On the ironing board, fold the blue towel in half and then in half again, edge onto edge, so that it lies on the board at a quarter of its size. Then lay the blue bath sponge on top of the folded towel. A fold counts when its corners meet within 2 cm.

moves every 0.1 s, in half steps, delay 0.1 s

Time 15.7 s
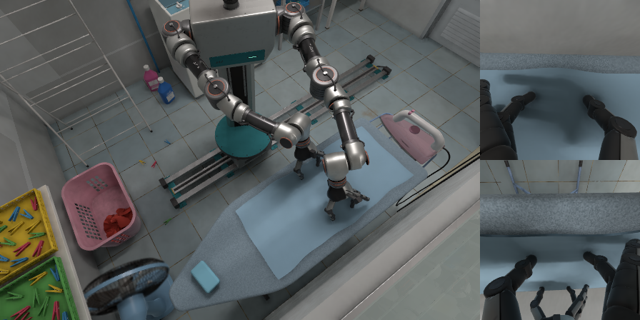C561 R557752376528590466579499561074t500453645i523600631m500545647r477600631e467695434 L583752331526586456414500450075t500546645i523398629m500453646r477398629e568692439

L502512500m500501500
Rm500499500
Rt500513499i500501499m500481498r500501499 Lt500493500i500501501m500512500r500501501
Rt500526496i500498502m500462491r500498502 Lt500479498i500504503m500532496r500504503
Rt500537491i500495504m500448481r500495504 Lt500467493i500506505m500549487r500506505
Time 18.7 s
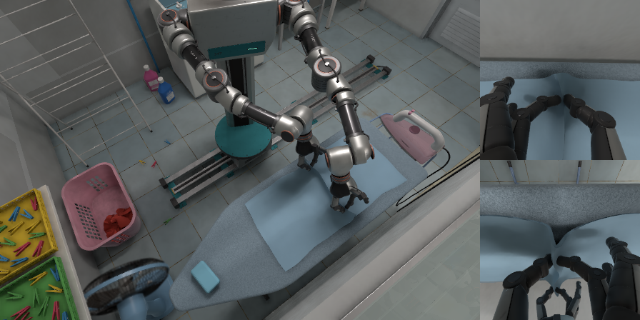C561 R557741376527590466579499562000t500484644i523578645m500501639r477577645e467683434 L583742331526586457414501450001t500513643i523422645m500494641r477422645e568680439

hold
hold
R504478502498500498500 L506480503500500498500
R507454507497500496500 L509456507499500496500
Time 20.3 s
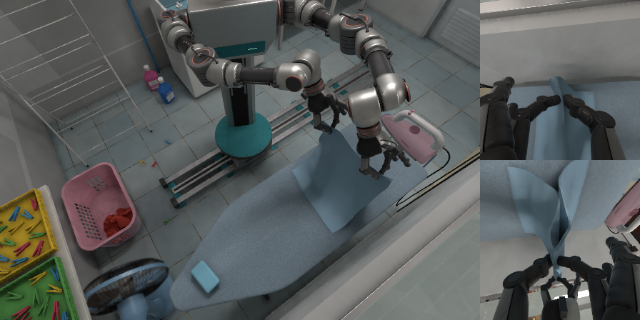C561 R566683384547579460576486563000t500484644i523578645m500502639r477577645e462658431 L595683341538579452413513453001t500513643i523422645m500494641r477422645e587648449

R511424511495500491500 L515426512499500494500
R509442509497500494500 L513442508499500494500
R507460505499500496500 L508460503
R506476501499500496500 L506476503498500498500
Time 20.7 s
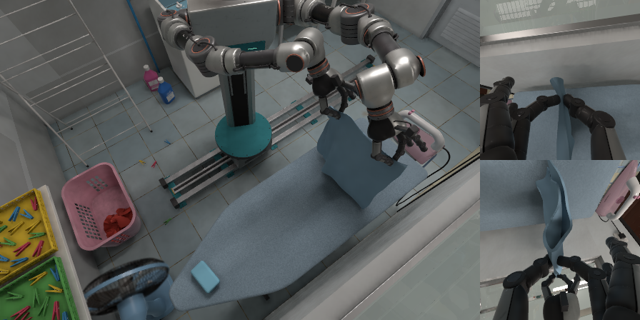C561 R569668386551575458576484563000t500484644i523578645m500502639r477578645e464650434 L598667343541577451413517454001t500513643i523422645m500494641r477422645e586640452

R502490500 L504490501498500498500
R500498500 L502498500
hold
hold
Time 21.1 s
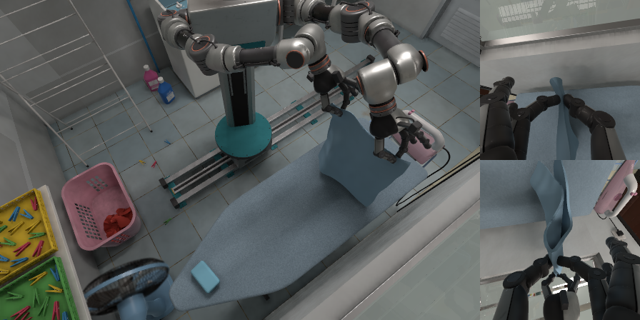C561 R569665386552574458575483563000t500484644i523578645m500502639r477578645e464649435 L599665343541577451413517454001t500513643i523422645m500494641r477422645e586639452

hold
hold
hold
L502500502
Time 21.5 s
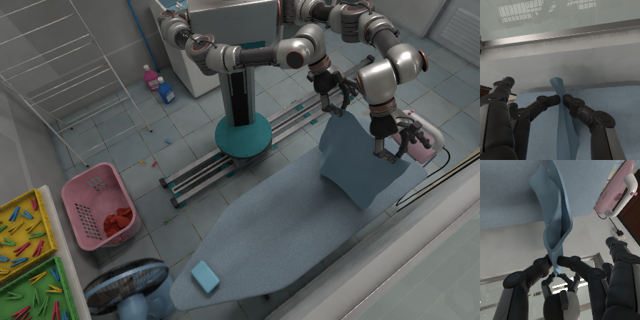C561 R569665386552574458575483563000t500484644i523578645m500502639r477578645e464649435 L599665343541577451413517454001t500513643i523422645m500494641r477422645e586639452

hold
hold
hold
hold
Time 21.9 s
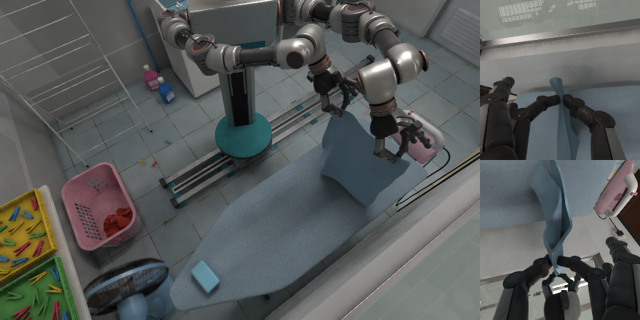C561 R569666386552574458575483563000t500484644i523578645m500502639r477578645e464649435 L599665343541577451413517454001t500513643i523422645m500494641r477422645e586639452

hold
hold
hold
hold
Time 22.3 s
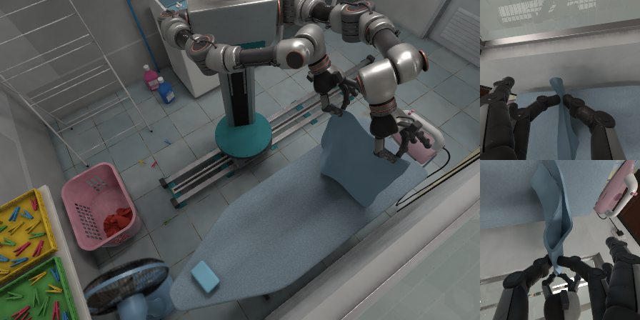C561 R569666386552574458575483563000t500484644i523578645m500502639r477578645e464649435 L599665343541577451413517454001t500513643i523422645m500494641r477422645e586639452

hold
hold
hold
hold
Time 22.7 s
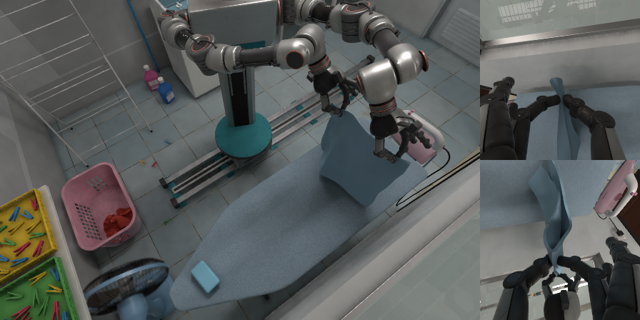C561 R569666386552574458575483563000t500484644i523578645m500502639r477578645e464649435 L599665343541577451413517454001t500513643i523422645m500494641r477422645e586639452

hold
hold
hold
hold
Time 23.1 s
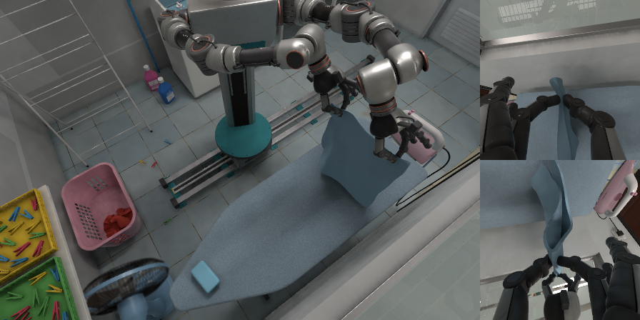C561 R569666386552574458575483563000t500484644i523578645m500502639r477578645e464649435 L599665343541577451413517454001t500513643i523422645m500494641r477422645e586639452

hold
hold
hold
hold
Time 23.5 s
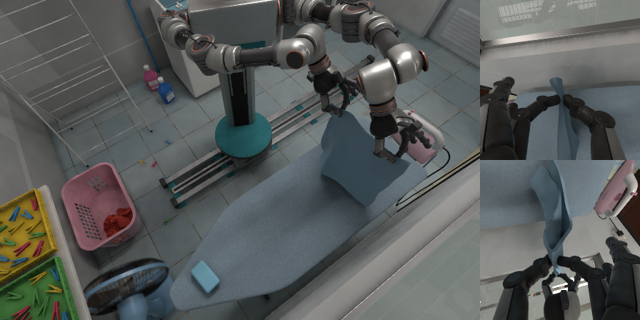C561 R569666386552574458575483563000t500484644i523578645m500502639r477578645e464649435 L599665343541577451413517454001t500513643i523422645m500494641r477422645e586639452

hold
hold
hold
hold
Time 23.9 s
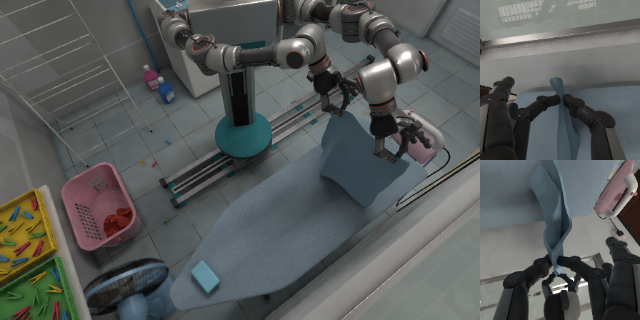C561 R569666386552574458575483563000t500484644i523578645m500502639r477578645e464649435 L599665343541577451413517454001t500513643i523422645m500494641r477422645e586639452

hold
hold
hold
hold
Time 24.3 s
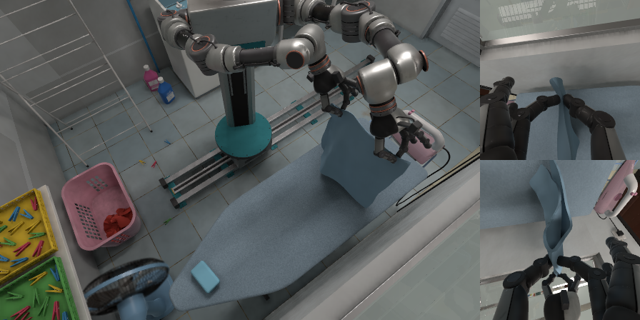C561 R569666386552574458575483563000t500484644i523578645m500502639r477578645e464649435 L599665343541577451413517454001t500513643i523422645m500494641r477422645e586639452

hold
hold
hold
hold
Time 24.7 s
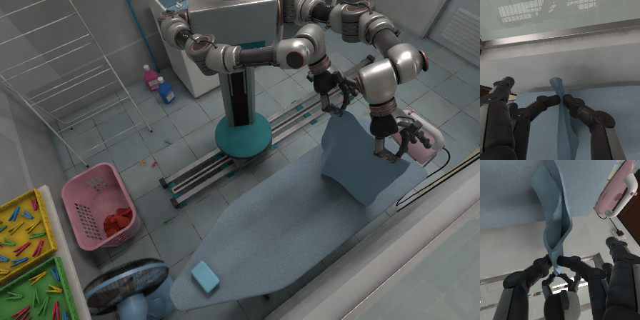C561 R569666386552574458575483563000t500484644i523578645m500502639r477578645e464649435 L599665343541577451413517454001t500513643i523422645m500494641r477422645e586639452

hold
hold
hold
hold
hold
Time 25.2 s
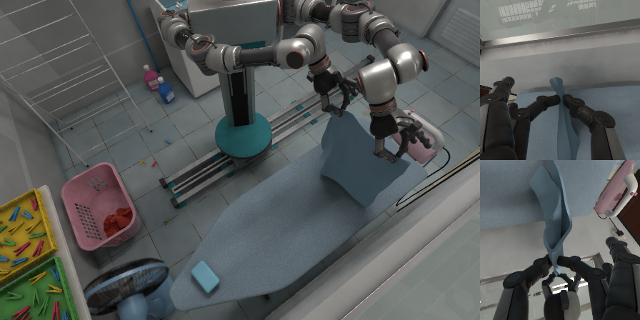C561 R569666386552574458575483563000t500484644i523578645m500502639r477578645e464649435 L599665343541577451413517454001t500513643i523422645m500494641r477422645e586639452

hold
R498500500 L498500498
R493504495498500502500 L493506495500500502500
R483512490497500506500 L483514490498500504500
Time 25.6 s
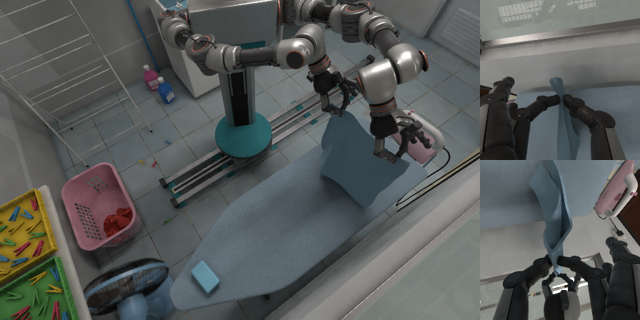C561 R569666386552574458575483563000t500484644i523578645m500502639r477578645e464649435 L599665343541577451413517454001t500513643i523422645m500494641r477422645e586639452

R472524480497500508500 L472524480495500507500
R461534473495500509500 L461534473493500509500
R452542466492500513500 L450544465490500513500
R446550463490500515500 L444550463490500515500
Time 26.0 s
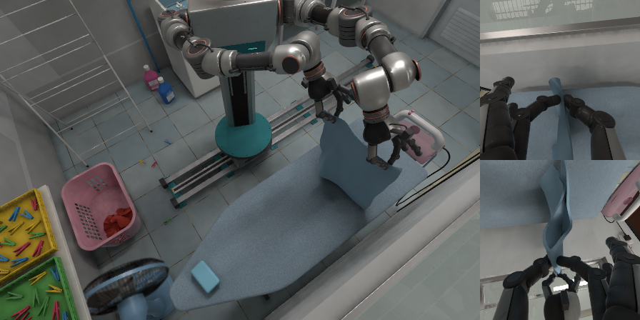C561 R564671382548575455576489564000t500484644i523578645m500502639r477578645e459651432 L593671339537577448412511453001t500513643i523422645m500494641r477422645e584642450

R448554465490500517500 L446554465490500515500
R450558467488500517500 L448558467488502517500t500473485
R452562470488500519500 L453562470486500518500
R453562470488500519500t500530483 L455566470485500520500
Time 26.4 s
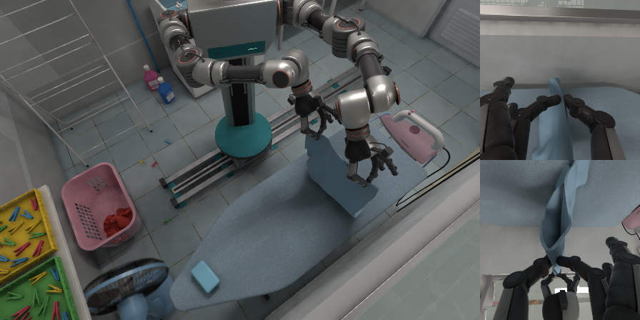C561 R553681375540577450577502564000t500484644i523578645m500501639r477578645e451655427 L582681332530577443412499453001t500513643i523422645m500494641r477422645e580649446

R455564470488500519500 L453566470485500520500
R455566470488500519500 L453566470486500518500
R453564470488500519500 L455566470486502518500t500473484
R455566472488500519500 L455566470486502518500
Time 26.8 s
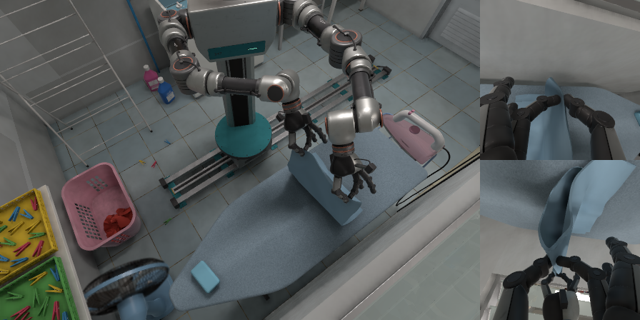C561 R541697367529576441575521563000t500484644i523578645m500501639r477578645e445660424 L570697324518573434414479454001t500512643i523422645m500494641r477422645e579658443

R459570473485500520500 L461570473486500518500
R463572477488500519500 L465574477488500519500
R470576482 L472578482493500509500
R479580487502502498500 L479580487500500498500
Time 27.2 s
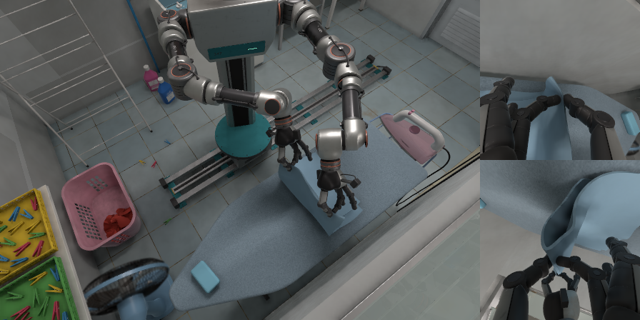C561 R532713361518573434570538560000t500484644i523578645m500501639r477578645e441665422 L561713318507568427418463457001t500512643i523422645m500494641r477422645e576670441

R487582492507502493500 L487582492507500493500
R494578497507500491500 L494580497507500491500
R498564500507500493500 L500566500505500491500
R500546500505500495500 L502546500505500495500
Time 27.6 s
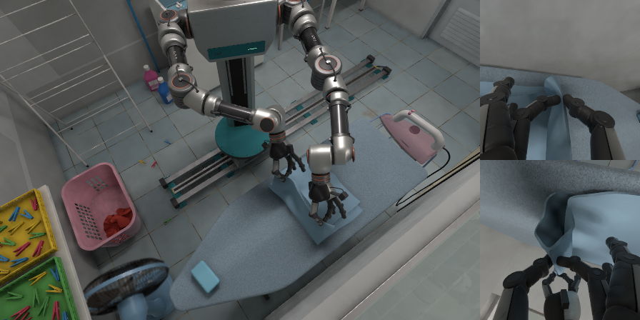C561 R529731359520574436572533561000t500484644i523578645m500501639r477578645e439675421 L558731316510570429416467456001t500512643i523422645m500494641r477422645e566679438

R502524502502500496500 L500522500502500496500
R500506502
L500500500
hold
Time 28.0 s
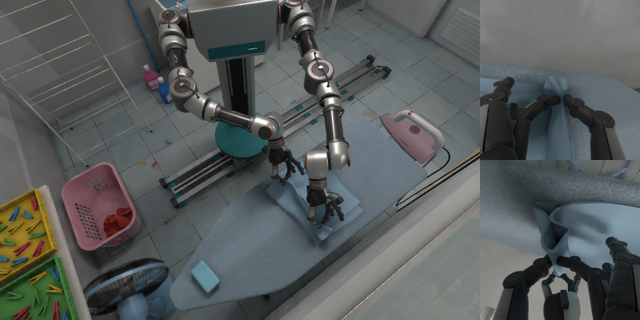C561 R529737359522575438573529562000t500484644i523578645m500501639r477578645e438679421 L558737316512571431415471456001t500512643i523422645m500494641r477422645e561683438

hold
hold
B502496500
B507486500
B514472500
